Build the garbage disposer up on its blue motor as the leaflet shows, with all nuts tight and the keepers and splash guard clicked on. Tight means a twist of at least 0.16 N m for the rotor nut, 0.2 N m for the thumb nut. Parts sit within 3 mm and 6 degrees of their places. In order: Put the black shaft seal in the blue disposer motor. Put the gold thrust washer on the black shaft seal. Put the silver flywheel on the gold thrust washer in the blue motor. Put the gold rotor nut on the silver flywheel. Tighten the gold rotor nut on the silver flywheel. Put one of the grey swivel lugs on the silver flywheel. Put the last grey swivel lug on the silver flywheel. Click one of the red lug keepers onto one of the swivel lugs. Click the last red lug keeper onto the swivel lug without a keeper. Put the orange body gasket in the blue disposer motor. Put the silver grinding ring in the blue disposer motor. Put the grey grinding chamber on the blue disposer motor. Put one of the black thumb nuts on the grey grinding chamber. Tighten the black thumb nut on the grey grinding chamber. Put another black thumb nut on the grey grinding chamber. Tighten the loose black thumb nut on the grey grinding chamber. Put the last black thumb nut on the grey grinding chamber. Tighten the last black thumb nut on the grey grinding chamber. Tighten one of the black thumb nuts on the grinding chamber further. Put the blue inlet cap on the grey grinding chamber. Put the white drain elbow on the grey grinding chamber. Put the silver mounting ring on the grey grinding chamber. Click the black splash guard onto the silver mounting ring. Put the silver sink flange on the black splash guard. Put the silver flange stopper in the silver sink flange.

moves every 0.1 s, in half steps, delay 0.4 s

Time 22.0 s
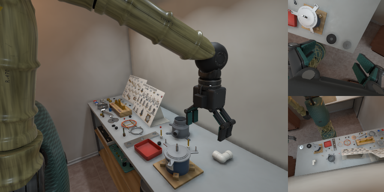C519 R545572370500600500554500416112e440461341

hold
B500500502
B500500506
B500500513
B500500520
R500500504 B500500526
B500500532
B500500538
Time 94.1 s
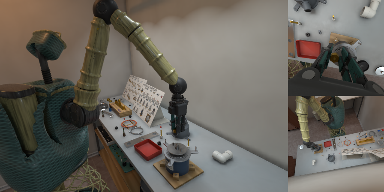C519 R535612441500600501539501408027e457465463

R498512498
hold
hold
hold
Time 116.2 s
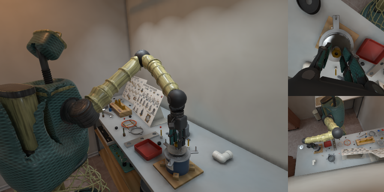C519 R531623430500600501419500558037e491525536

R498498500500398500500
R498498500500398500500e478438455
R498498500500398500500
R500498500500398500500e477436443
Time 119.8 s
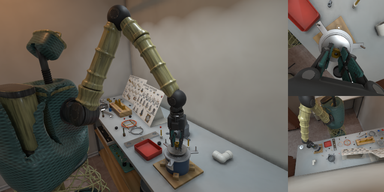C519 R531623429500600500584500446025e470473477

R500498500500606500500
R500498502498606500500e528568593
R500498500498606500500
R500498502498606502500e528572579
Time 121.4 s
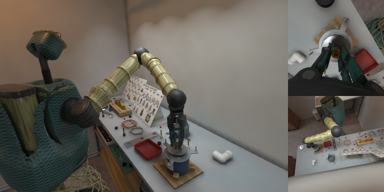C519 R531623429500600500422500562025e491528537

R500496500500602500515
R500496500500566500512e506530510
R500496500500524500500
hold
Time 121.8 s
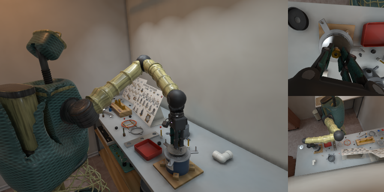C519 R531623429500600500491500600025e495540541

R498500500500498500500
R498500500500488500500
R498500500500472500500
R498500500500442500500e494472492
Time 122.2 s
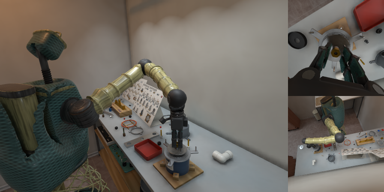C519 R531623430500600500521500598037e495544543

R498500500500412500500e490460490
R500500502500400500500e487452485
R500500500500396500500e487450483
R498498500500396500500
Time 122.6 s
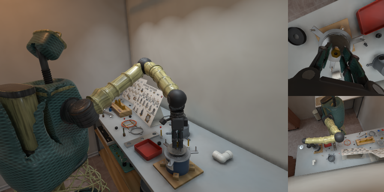C519 R531623430500600500505500600037e495542542

R500498500500398500500e485444477
R498498500500398500500e485448477
R500498500500396500500
R500498500500396500500e482440467
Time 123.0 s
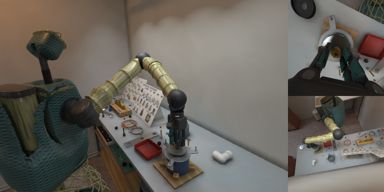C519 R531623430500600500427500569037e492529537

R498498500500398500500
R498498500500396498500e480440461
R500498500500398498500
R500498500498398500500e478438451
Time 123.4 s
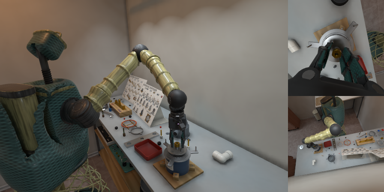C519 R531623429500600500400500498037e488516531

R500498500498396500500e477436447
R498498502500396500500
R498498502500398500500e473436433
R498498500500398500500
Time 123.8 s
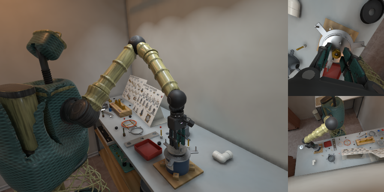C519 R531623429500600500431500427037e484502520

R500498502500398500500e472442423
R500498500500398500500
R498498500500398500500e472448415
R498498500500396500500
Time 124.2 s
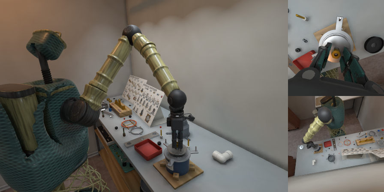C519 R531623430500600500503500400037e478488505

R500498500500396500500e474458409
R500498500500398498500
R500500500500398498500e476470409
R498498500500398500500
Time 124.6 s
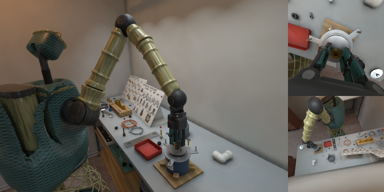C519 R531623430500600500573500432037e472476485

R498498502498402500500
R498500500500438500500
R500500500500478500500
R500498502
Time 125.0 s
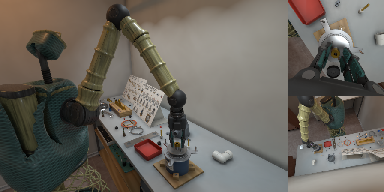C519 R531623429500600500600500504037e467470465

hold
hold
hold
hold
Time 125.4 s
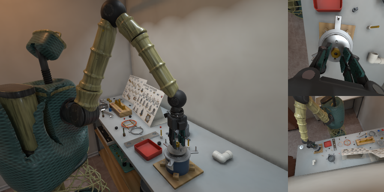C519 R531623430500600500595500532037e465468457

R498500500
hold
hold
hold
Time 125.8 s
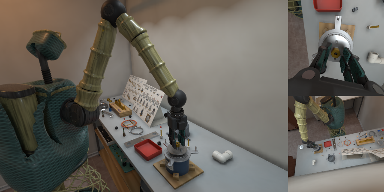C519 R531623429500600500595500531037e465468458

R500500500500500500475
hold
hold
hold
R500498500500520500500
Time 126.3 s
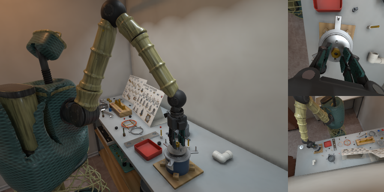C519 R531623429500600500595500531037e465468457

R500500500500562500500e513510557
R500500500500592500500
R500500502498602500500e525524601
R500500500498604500500e527532611
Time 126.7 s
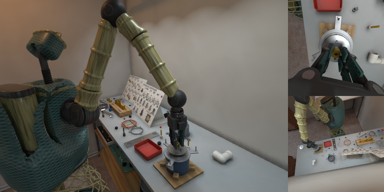C519 R531623429500600500596500530025e466469459

R500500500498604500500
R500500500498604500500e529546607
R500498500498604502500
R502498500498602502500e531558601
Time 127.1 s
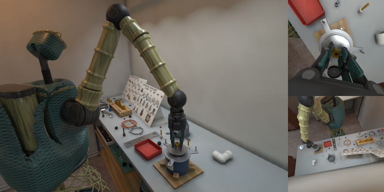C519 R531623429500600501593500463025e470473477

R500498500498602500500
R500498500498604500500e526564589
R500498500498604500500e528570587
R500498502498602500500
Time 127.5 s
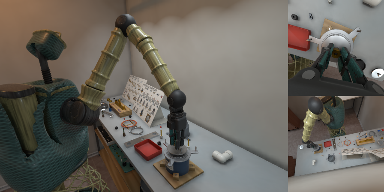C519 R531623429500600501539501408025e477484499

R500498500498604500500e525572571
R500498500498602500500
R500498500498602500500e523572557
R500500500500602500500
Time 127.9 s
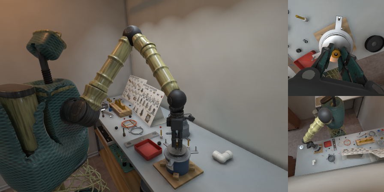C519 R531623429500600501462501407025e482497516

R500500500500604500500e522568545
R500500500500604500500
R500500500498604500500e518566537
R500500500500604502500e520568535
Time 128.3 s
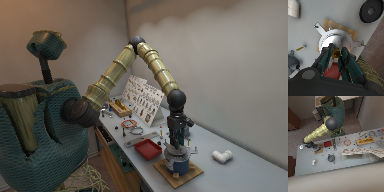C519 R531623429500600500408500461025e487512528

R500500500500604502500
R500500500500602500500e515560525
R500500500500604500500
R502500502500606500500e513554519
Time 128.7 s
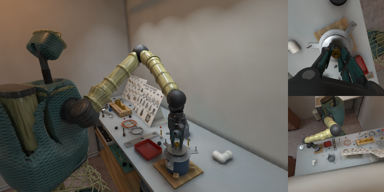C519 R531623429500600500408500539025e491526536

R500500500500606500500
R500500500500586500500e509542516
R502500500500544500500
hold
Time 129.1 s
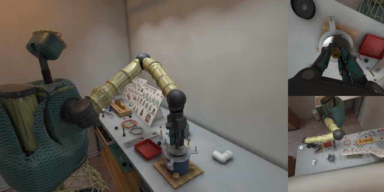C519 R531623429500600500461500592025e494538541

R500500500500502500500
hold
hold
R500500500500500500515
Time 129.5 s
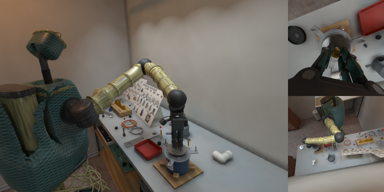C519 R531623429500600500509500600025e496544542

hold
hold
hold
hold
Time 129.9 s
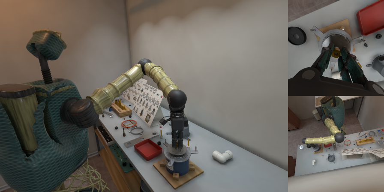C519 R531623429500600500509500600031e496544542

R498498500
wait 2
R498468498500500500520
R498438498e486474501
R496436500e484476503
R498450500e488480501
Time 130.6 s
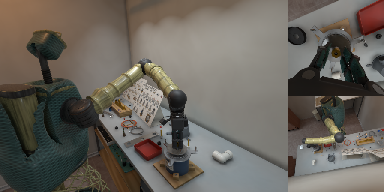C519 R531623429500600500509500600040e496543542

R500466500e492486500
R500480500500500500500
R498490502
hold
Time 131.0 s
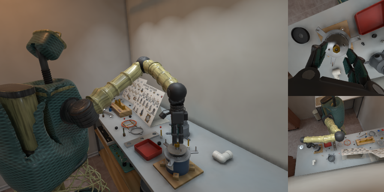C519 R531612429500600500509500600060e493538542

hold
hold
hold
R497504524500482500472
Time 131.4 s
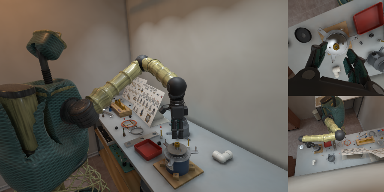C519 R531608429500600500509500600060e492537542

R496512550500464500500
R493518572500448500500e440496549
R490524581500436500500e430496551
R490534583500432500500e428496549
R492540578500432500500e434496541
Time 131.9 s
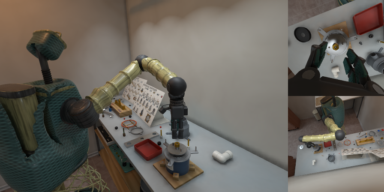C519 R531609433500600500500500600050e487536546

R494548574500432500500e444500535
R495554570502432500500e453504528
R495562564502432500500e461508524
R495568556500432500500e469512519
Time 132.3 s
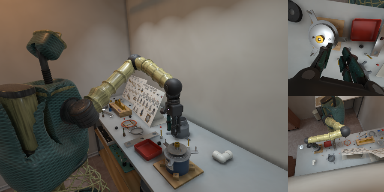C519 R529615448500600500460500591032e476536554

R494574546500434500500e483518517
R498580536502440500500e499524512
R499576522502462498500e510530508
R499566512e512532507
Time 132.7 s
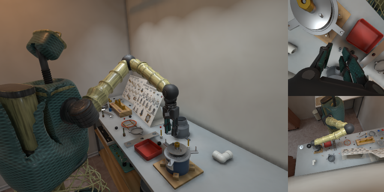C519 R528629465500600500416500554032e463538562

R498546506e512524503
R500532502e512516499
R500514498e508508500
hold
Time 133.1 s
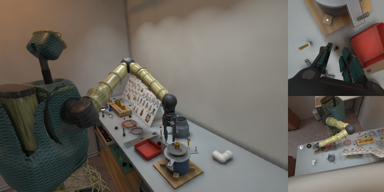C519 R527644471500600500402500521032e464543564

R498498500500500500500
hold
hold
hold
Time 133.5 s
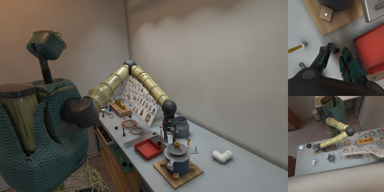C519 R527652472500600500402500521032e466547564

hold
R502500510500526500500
R503500520500550500500e484508509
R501500520500552500500e484514511
R501500514500542500500e488510509
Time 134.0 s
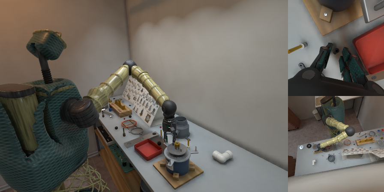C519 R527652472500600500402500521032e466547564

R502500508500528500500
R500500506500518500500
hold
R500498500500502500500
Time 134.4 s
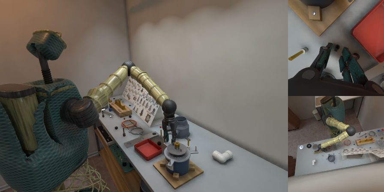C519 R528652476500600500415500553032e463549566

hold
R500500500
hold
hold
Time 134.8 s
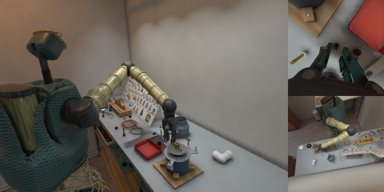C519 R528652477500600500420500560032e462549567

R498518498500498500500
R498536498500496500500e512526503
R500536500500496500500
R498526502500496500500
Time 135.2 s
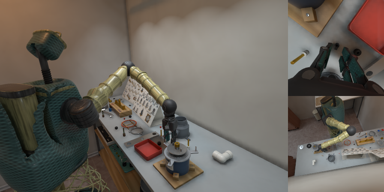C519 R528652477500600500420500560032e462548567

R498518500
R500512500500498500500
R500506502
hold
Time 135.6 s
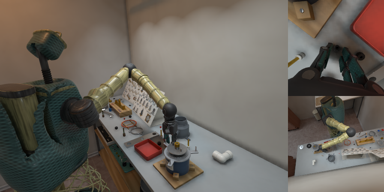C519 R528659477500600500418500558032e465553567

R498498500500500498480
hold
R500500500
hold
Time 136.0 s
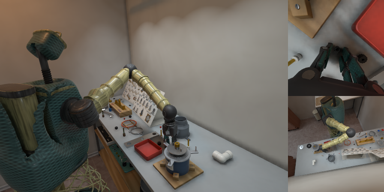C519 R528661477500600500418500557032e465554567

R500496500
R500482500500500500495
R498464500e490480496
R498454500e486478499
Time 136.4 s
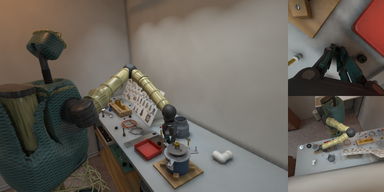C519 R528661477500600500418500557016e465554567

R500456500e486478499
R500474500e492486498
R500492500e500494496
Re500500500
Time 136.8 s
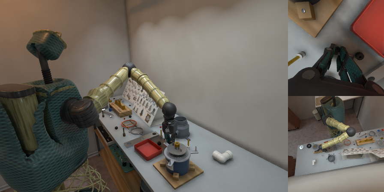C519 R528654477500600500418500557016e463550567

hold
R500496500
R500482500
R498464496500498500500e492478494
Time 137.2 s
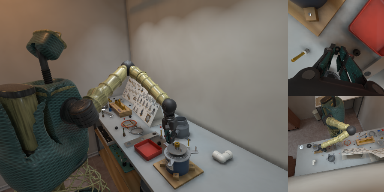C519 R528651477500600500418500557016e462548567

R497438486500488500500e491462488
R499418472500472500500e497446478
R496416448500452502500e512434465
R495422426500436502500e530426451
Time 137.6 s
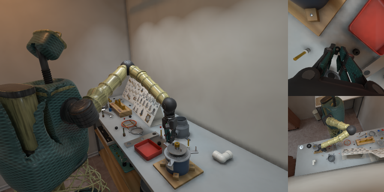C519 R528647476500600500417500556016e461545566

R496432412500428500500e541422438
R496438406498426500500e541420430
R495440404498424500500e538418422
R498446408498428500500e534420418
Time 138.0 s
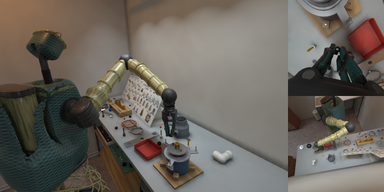C519 R527629466500600500403500526016e463531559

R498466420498438500500e533436426
R499490438498452500500e529458441
R498512468498472500500
R500522490
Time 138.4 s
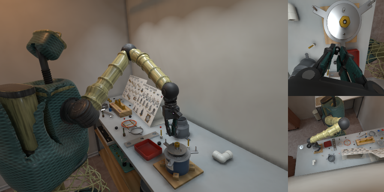C519 R527617445500600501404501471016e471512542

R498516500498498500500
hold
hold
hold
